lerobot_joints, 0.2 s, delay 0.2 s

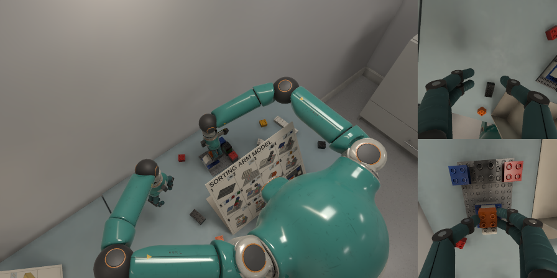R joints 112 27 -96 78 -77 71 75, 491 38 885, 0 0 -100, -100 7 0, 25, tips 0 -20 145, 12 22 146, -12 22 146. L joints 122 86 -113 114 -75 69 -26, 433 315 953, 0 0 -100, 34 -94 0, 46, tips 0 32 146, 12 -31 147, -12 -31 147. Torso joints 455. Base. Camera 4 304 1932, 46 -24 -86, -59 -80 -9
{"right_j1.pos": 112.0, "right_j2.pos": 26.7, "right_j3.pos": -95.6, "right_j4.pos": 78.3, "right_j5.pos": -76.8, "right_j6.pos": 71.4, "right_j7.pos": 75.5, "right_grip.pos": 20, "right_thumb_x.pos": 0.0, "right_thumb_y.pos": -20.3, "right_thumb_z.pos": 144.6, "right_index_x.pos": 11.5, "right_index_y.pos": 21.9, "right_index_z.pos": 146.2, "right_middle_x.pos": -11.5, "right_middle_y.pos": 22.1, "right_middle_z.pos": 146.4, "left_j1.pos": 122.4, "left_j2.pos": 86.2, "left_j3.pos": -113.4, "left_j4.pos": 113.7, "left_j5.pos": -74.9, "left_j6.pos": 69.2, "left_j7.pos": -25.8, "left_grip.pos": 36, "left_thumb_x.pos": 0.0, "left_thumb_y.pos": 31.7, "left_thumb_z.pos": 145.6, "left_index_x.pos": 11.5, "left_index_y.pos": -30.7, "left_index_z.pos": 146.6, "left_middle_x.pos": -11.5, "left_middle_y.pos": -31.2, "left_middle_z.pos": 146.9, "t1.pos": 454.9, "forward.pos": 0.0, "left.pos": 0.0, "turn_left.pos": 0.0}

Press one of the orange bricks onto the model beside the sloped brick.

{"right_j1.pos": 111.8, "right_j2.pos": 26.8, "right_j3.pos": -95.8, "right_j4.pos": 78.6, "right_j5.pos": -77.1, "right_j6.pos": 71.1, "right_j7.pos": 75.7, "right_grip.pos": 8, "right_thumb_x.pos": 0.0, "right_thumb_y.pos": 5.5, "right_thumb_z.pos": 132.0, "right_index_x.pos": 11.5, "right_index_y.pos": 0.1, "right_index_z.pos": 138.3, "right_middle_x.pos": -11.5, "right_middle_y.pos": 0.8, "right_middle_z.pos": 138.0, "left_j1.pos": 122.4, "left_j2.pos": 86.2, "left_j3.pos": -113.4, "left_j4.pos": 113.7, "left_j5.pos": -74.9, "left_j6.pos": 69.2, "left_j7.pos": -25.8, "left_grip.pos": 36, "left_thumb_x.pos": 0.0, "left_thumb_y.pos": 31.7, "left_thumb_z.pos": 145.7, "left_index_x.pos": 11.5, "left_index_y.pos": -30.1, "left_index_z.pos": 146.6, "left_middle_x.pos": -11.5, "left_middle_y.pos": -31.1, "left_middle_z.pos": 147.0, "t1.pos": 454.9, "forward.pos": 0.0, "left.pos": 0.1, "turn_left.pos": 0.0}
